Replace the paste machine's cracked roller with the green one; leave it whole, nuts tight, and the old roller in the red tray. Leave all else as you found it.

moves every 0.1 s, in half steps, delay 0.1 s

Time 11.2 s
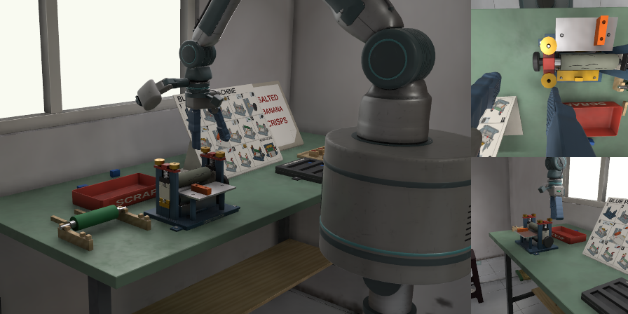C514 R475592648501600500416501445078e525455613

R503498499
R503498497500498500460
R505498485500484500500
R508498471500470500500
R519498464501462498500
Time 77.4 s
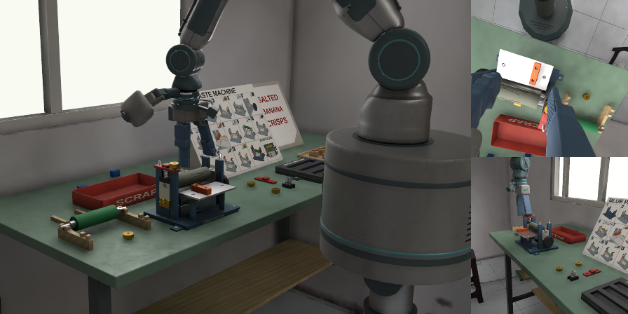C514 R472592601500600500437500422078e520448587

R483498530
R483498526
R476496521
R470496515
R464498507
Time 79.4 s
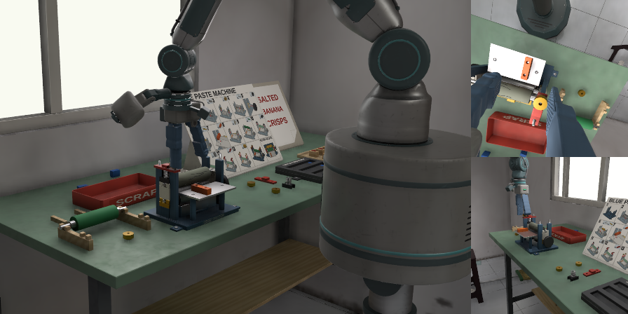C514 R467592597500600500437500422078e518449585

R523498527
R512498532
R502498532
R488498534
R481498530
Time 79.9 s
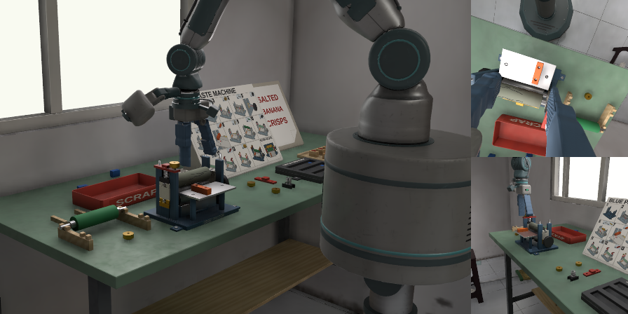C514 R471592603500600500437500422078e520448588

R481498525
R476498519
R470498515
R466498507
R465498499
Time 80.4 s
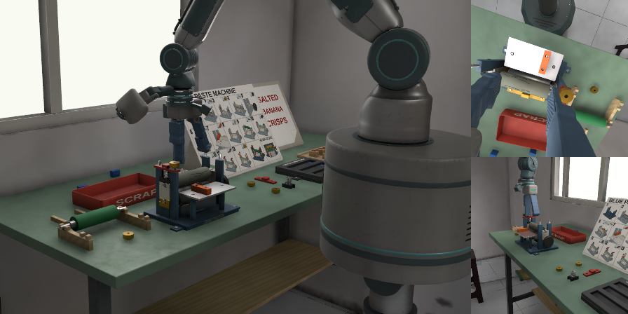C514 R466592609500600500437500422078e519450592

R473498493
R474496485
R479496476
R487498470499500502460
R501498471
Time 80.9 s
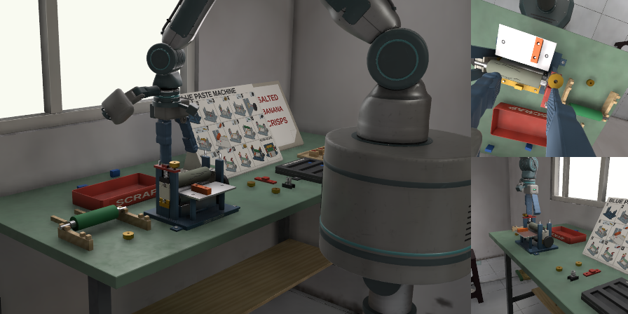C514 R459592606500600501437501422078e516453590

R513498473
R522498478
R525498481
R525496481
R525496483
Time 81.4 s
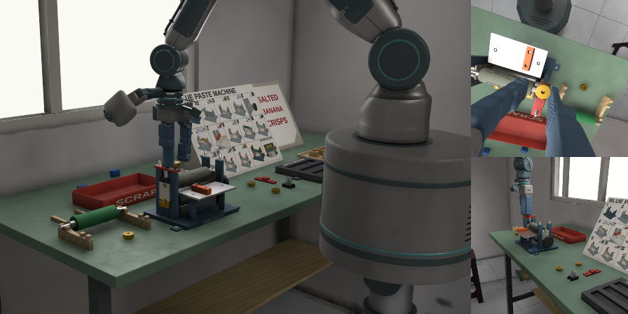C514 R462592600500600500437500422038e516451587

R517498489
R508498496
hold
hold
R492502504
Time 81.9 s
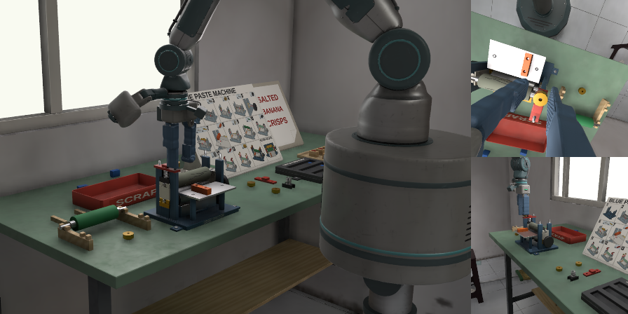C514 R464592598500600500437500422038e517450586

R485508508
R487510508
R497508508
hold
hold
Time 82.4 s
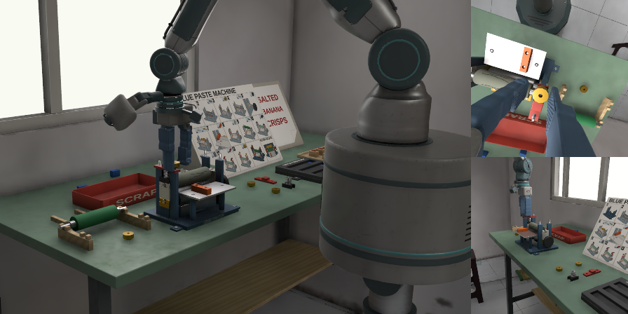C514 R462595600500600500437500422038e515452587

hold
R502498501500500500495
hold
hold
hold
R504496501500500500485
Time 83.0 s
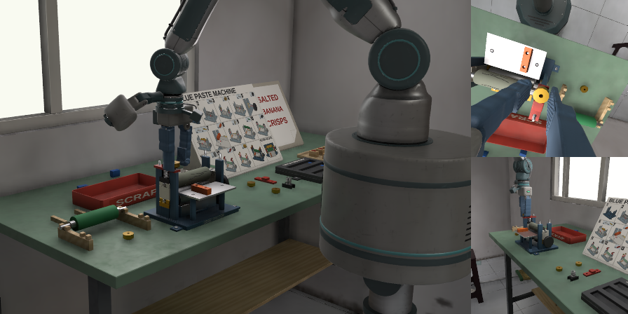C514 R462595600500600500437500422033e515452587

hold
hold
hold
R501492498
R501480498
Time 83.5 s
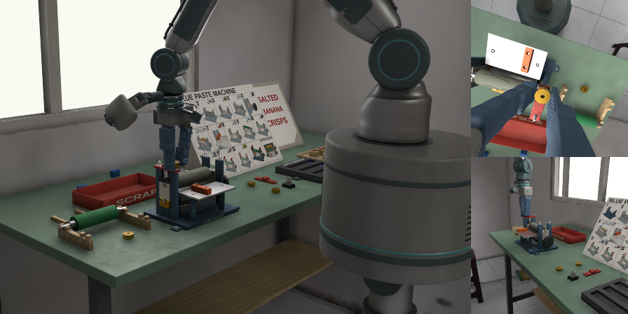C514 R462595600500600500437500422023e515452587

R501468498
R502464501
R504472501
R504484501
R502494501
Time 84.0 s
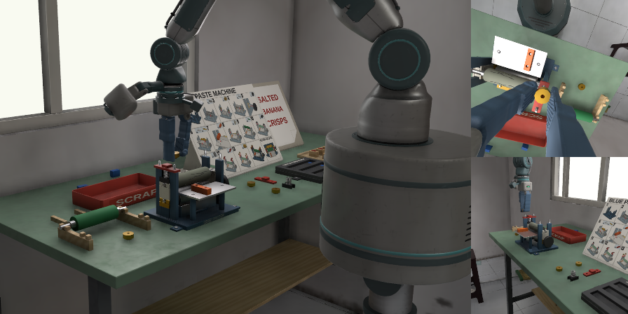C514 R462588600500600500437500422023e518449586

hold
hold
R497492484
R488492466499500502500
R480506447497500501500
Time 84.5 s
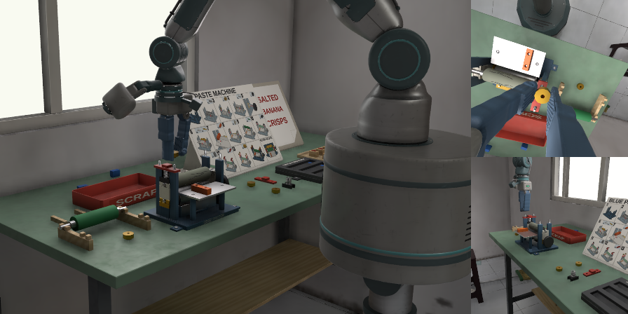C514 R461588598500600500437500422023e519448585

R478530435497500503500
R474554432497500503500
R476570433496500505500
R476578439494500504500
R481584445494500504500
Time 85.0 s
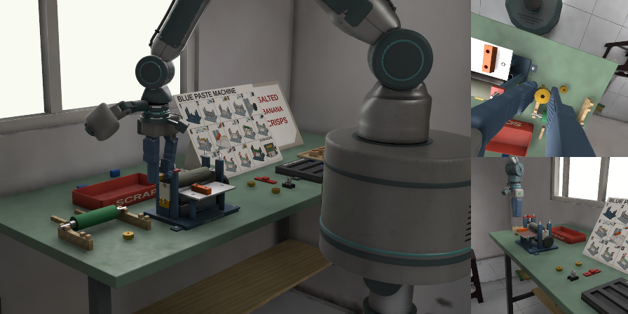C514 R454600581498600498437497422023e510456578

R481586449
R484588452496500505500
R488584462496500505500
R494576475496500505500
R498554489
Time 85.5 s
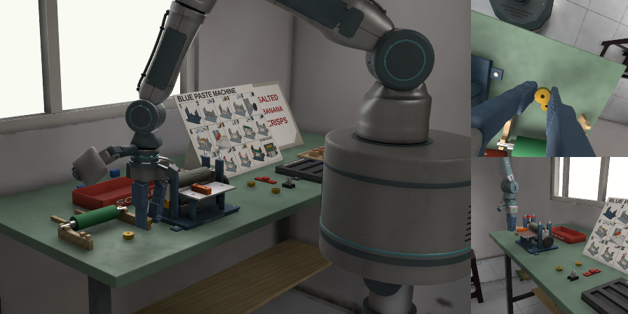C514 R449623569496600495437494423023e498473572

R501534498
R502518501
R504510501500500500515
R502502501500500500509
hold
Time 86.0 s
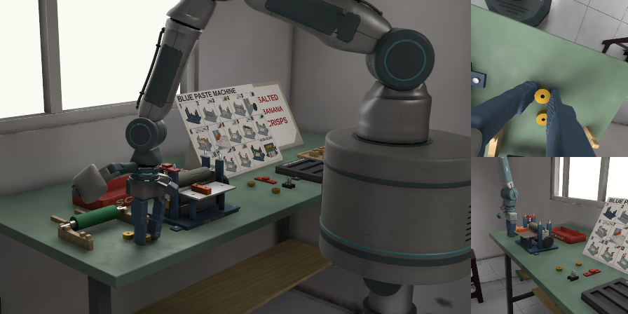C514 R449630569495600494437492423023e494481572

hold
hold
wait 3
R501484498
R499464497
R500436506
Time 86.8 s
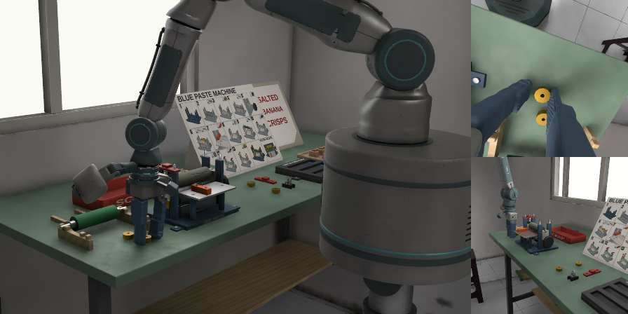C514 R449630568495600494437492423032e495481571

R505418516503500499500
R507404528
R511402535503500497500
R512404546503500497500
R514408553504500495500
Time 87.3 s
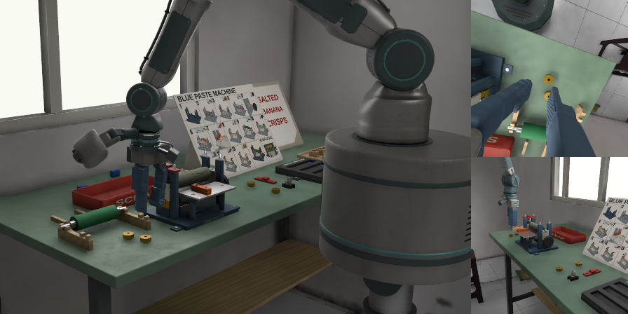C514 R449609573496600496437494423032e503465574

R514416564
R518426572503500497500
R519442580503500497500
R520456583503500497500
R519482576503500497500
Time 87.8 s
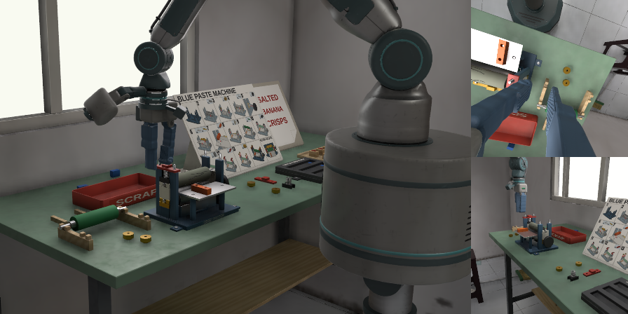C514 R453589590498600498437497422032e514452581

R517504563503500497500
R512528540
R507538522503500499500
R506538508
R505528504
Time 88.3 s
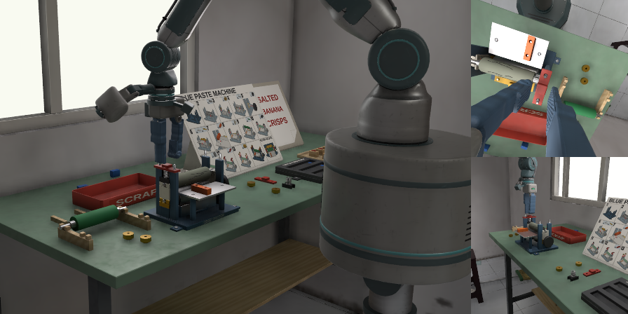C514 R456592604500600499437500422032e514454589

R505516504
R505508504
hold
hold
R504498501500500500480
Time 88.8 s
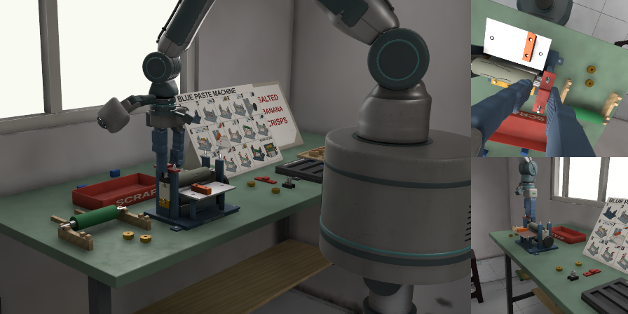C514 R457597605500600500437500422032e512457590

hold
hold
hold
R503496499
hold
R502494501499500502493
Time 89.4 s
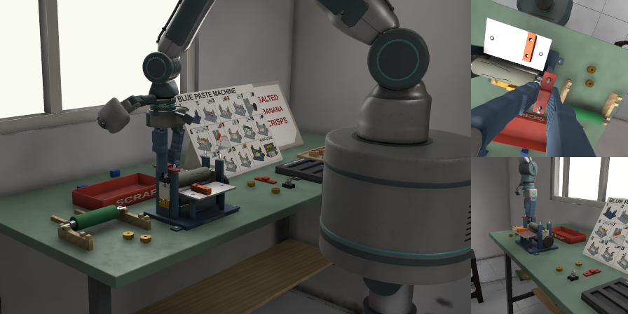C514 R457597605500600500437500422019e512457590

R502482501499500502504
R502468501
R503460499
R504462499
R504476501
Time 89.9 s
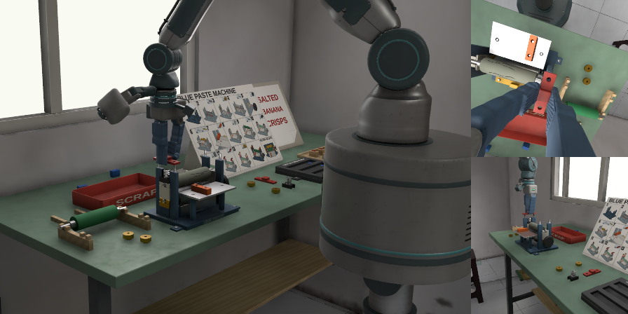C514 R457591604499600500437500422019e515453589

R504490501
hold
hold
hold
hold
R493492483
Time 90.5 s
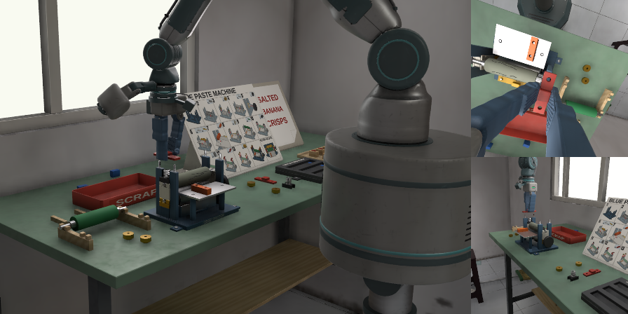C514 R457589605500600500437500422019e516452589

R486490461
R474494434499500502500
R465506416497500503500
R461522409497500503500
R463540409495500503500
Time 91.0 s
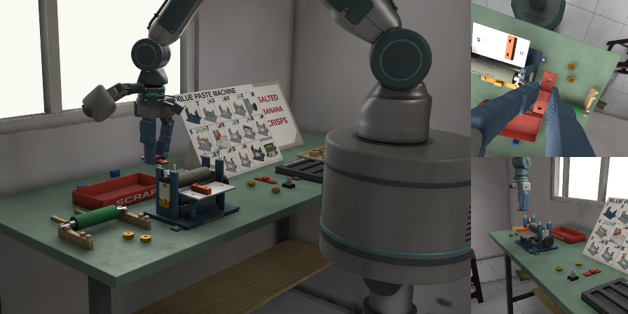C514 R450590590499600499437499423019e514453582

R464554414494500504500
R466562419494500504500
R469568422496500505500
R471572425496500505500
R471578429496500505500
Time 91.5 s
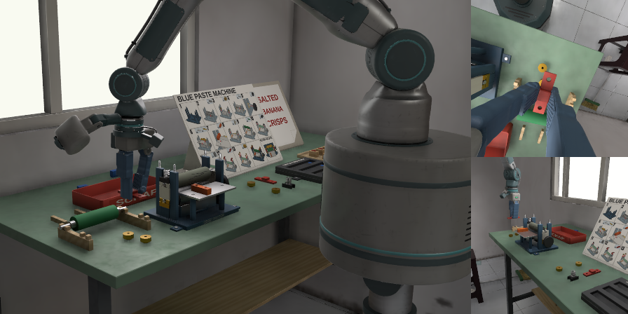C514 R441606568497600496437495423019e503465571

R473580436494500504500
R477578444494500504500
R484572454496500505500
R491556471
R497538490
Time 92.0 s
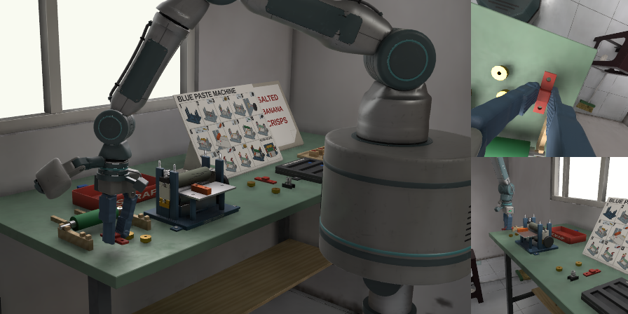C514 R434626553495600493437491423019e494483563

R500520500
R504510501499500502514
R502502501500500500508
hold
hold
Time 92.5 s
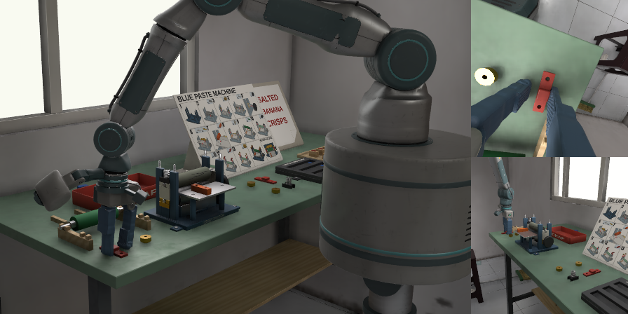C514 R434630553494600493437491423033e492488562

hold
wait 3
R501480498
R501458498
R505436510
R515424530503500499500
